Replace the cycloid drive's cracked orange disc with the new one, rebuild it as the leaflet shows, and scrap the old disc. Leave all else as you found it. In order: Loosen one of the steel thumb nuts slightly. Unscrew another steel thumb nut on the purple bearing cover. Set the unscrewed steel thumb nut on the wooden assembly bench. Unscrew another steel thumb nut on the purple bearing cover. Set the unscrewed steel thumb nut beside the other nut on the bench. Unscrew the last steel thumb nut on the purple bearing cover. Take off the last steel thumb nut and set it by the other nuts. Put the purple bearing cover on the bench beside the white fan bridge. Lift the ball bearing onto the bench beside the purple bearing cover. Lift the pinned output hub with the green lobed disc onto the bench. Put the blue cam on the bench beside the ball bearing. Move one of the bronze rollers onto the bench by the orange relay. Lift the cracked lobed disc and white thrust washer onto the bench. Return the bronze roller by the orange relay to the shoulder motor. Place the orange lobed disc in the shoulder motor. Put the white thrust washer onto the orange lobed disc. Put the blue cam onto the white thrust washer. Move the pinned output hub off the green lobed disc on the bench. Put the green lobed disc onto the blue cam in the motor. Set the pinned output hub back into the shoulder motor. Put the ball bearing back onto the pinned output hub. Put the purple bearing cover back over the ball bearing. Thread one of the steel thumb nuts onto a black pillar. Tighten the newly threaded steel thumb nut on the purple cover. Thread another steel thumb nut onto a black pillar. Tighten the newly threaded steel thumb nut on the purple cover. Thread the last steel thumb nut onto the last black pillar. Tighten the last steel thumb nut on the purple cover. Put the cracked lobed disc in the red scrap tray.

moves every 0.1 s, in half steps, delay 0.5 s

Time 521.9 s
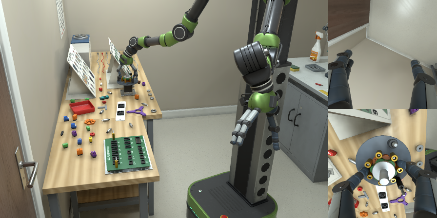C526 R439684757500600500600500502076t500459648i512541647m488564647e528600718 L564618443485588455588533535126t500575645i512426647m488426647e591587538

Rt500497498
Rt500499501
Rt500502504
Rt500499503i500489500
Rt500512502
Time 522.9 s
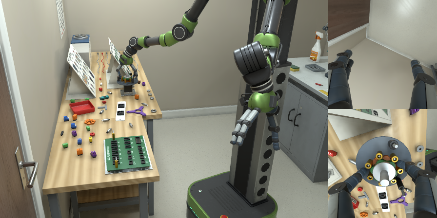C526 R439684758500600500600500502077t500456646i512536647m488564647e528600719 L564618443485588455588533535126t500575645i512426647m488426647e591587538

R503502501t500506499
Rt500507499
Rt500509499i500488497
Ri500487497
Rt500508499i500488497
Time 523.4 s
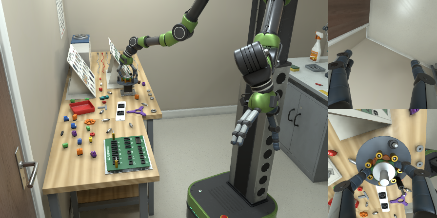C526 R439684758500600500600500502064t500467646i512531648m488564647e528600718 L564618443485588455588533535126t500575645i512426647m488426647e591587538

Ri500487497
Ri500488498
Ri500489499
Ri500489499
R501504502
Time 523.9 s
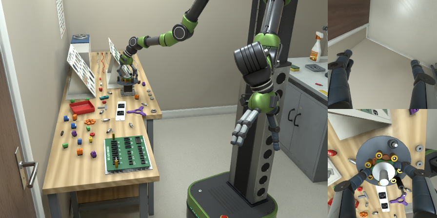C526 R439684757500600500600500502062t500468646i512530647m488564647e528600718 L564618443485588455588533535126t500575645i512426647m488426647e591587538

hold
Ri500487497
Ri500488497
Ri500487497
Ri500488498
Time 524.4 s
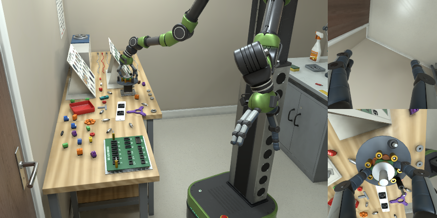C526 R439684757500600500600500502062t500468646i512530648m488564647e528600718 L564618443485588455588533535126t500575645i512426647m488426647e591587538

hold
Ri500489499
hold
hold
Ri500488498
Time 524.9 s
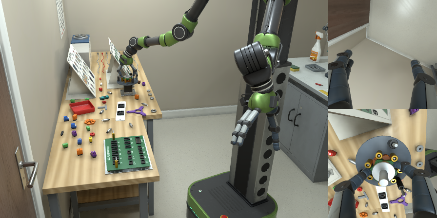C526 R439684757501600500600499502062t500468646i512529647m488564647e528600719 L564618443485588455588533535126t500575645i512426647m488426647e591587538

Ri500487497
Ri500487497
hold
Ri500487497
hold
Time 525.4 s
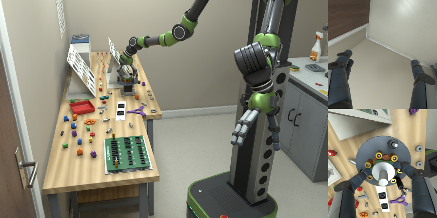C526 R439684757501600500600499502061t500468646i512529647m488564647e528599719 L564618443485588455588533535126t500575645i512426647m488426647e591587538

Ri500489498
Ri500489499
Ri500490499
Ri500489499
Ri500488498
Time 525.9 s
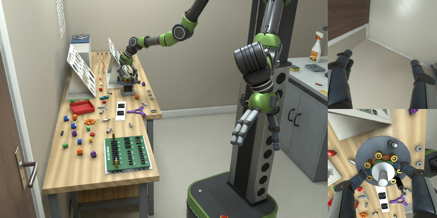C526 R439684757501600500600499502062t500468646i512528647m488564647e528600718 L564618443485588455588533535126t500575645i512426647m488426647e591587538

hold
R502502503i500487497
Ri500488497
Ri500487497
Ri500489498
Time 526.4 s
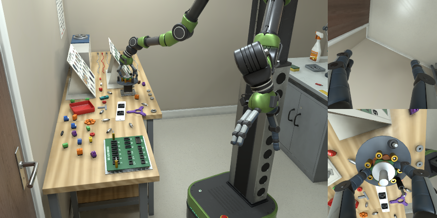C526 R439684757501600500600499502061t500468646i512529647m488564647e528599719 L564618443485588455588533535126t500575645i512426647m488426647e591587538

Ri500491499
Ri500490499
Ri500489499
Ri500488498
Rt500508499i500487497
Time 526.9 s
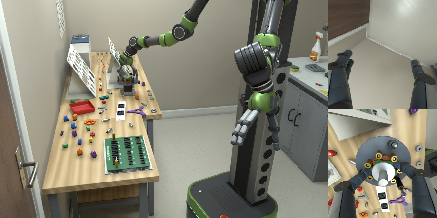C526 R439684758501600500600499502062t500467646i512528647m488564647e528600719 L564618443485588455588533535126t500575645i512426647m488426647e591587538

Ri500487497
Ri500487497
hold
hold
hold
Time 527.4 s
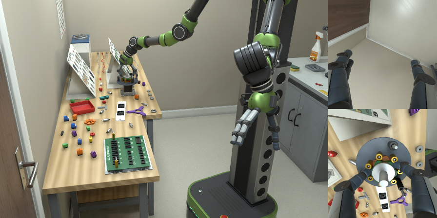C526 R439684758501600500600499501061t500468646i512527647m488564647e528599719 L564618443485588455588533535126t500575645i512426647m488426647e591587538

hold
hold
Ri500497500
Ri500495500
Ri500492499
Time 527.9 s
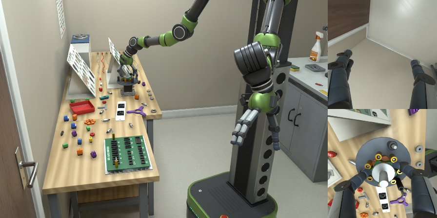C526 R439684758501600500600499501061t500468646i512527647m488564647e528600719 L564618443485588455588533535126t500575645i512426647m488426647e590587538

Ri500489498
Ri500487497
hold
hold
R501500497
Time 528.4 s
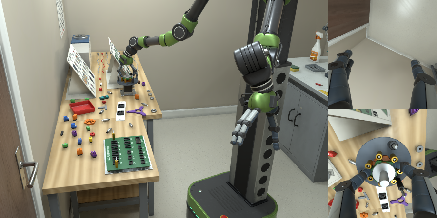C526 R439684758501600500600499501060t500469646i512528647m488564647e528599719 L564618443485588455588533535126t500575645i512426647m488426647e591587538

R501498497
R501496497
R501492497
R501490497
R501488497
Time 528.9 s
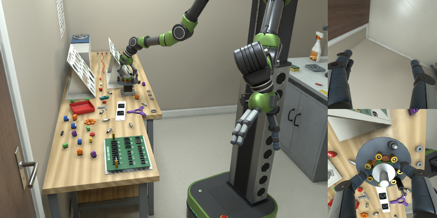C526 R439684758501600500600499501060t500469646i512528647m488564647e528599719 L564617443485588455588533535126t500575645i512426647m488426647e591587538

Ri500494499
R501488497i500490498
Ri500487497
R502490499
hold
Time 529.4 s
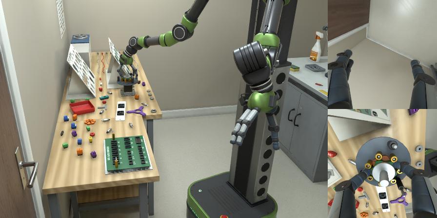C526 R439684758501600500600499501061t500469646i512528647m488564647e528600718 L564617443485588454588533535126t500575645i512426647m488426647e590587538

hold
hold
hold
hold
hold
hold
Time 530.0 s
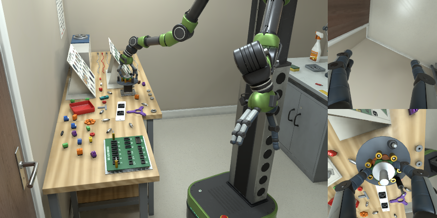C526 R439683758501600500600499501061t500468647i512528648m488564647e529600718 L564617443485588454588533535126t500575645i512426647m488426647e591587538

hold
hold
hold
hold
hold
hold
hold
hold
hold
hold
Ri500495499
R500492500i500493498
Ri500492498
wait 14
R500496500i500492498
Ri500488496
R502498499i500485495
R502500499i500483495
R502502499i500480494
R502502499i500479494
R502502499
hold
